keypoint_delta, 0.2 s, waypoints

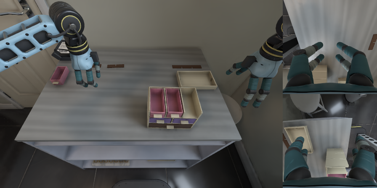R 344 354 299, 0 100 0, -5 0 -100, 112, tips 19 -71 129, 19 71 129, -19 71 129, -19 -71 129. L -190 378 357, -1 100 1, 3 -1 100, 33, tips 19 24 131, 19 -25 131, -19 -24 131, -19 24 131. Base. Head 0 53. Camera 532, 0 80 60, 100 0 0

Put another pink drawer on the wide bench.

R500500500t500500500i500501499m500500500r500500500 L564479471502501498500500498t500500501i500500500m500500500r500500500 B500500500
